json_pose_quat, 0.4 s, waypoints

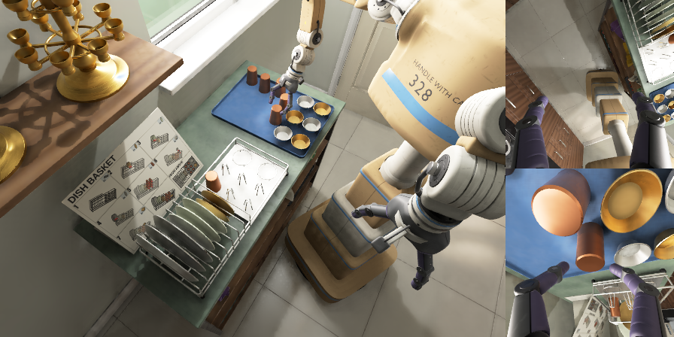R 176 -521 934, 45 3 -89, -6 100 1, 62, tips 0 -40 146, 0 39 146. L 440 172 1338, 0 0 -100, 0 -100 0, 126, tips 0 75 146, 0 -74 147. Base. Camera 728 179 1848, -28 -45 -85, -86 52 1
{"right": {"position": [0.176, -0.521, 0.934], "rotation": [0.233, -0.028, 0.972, 0.009], "gripper": 0.062, "thumb": [0.000, -0.040, 0.146], "index": [0.000, 0.039, 0.146]}, "left": {"position": [0.440, 0.172, 1.338], "rotation": [0.001, -1.000, 0.000, 0.001], "gripper": 0.126, "thumb": [0.000, 0.075, 0.146], "index": [0.000, -0.074, 0.147]}, "base": [0.000, 0.000, 0.000]}

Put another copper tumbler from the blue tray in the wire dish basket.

{"right": {"position": [0.175, -0.520, 0.911], "rotation": [0.232, -0.028, 0.972, 0.008], "thumb": [0.000, -0.039, 0.146]}}
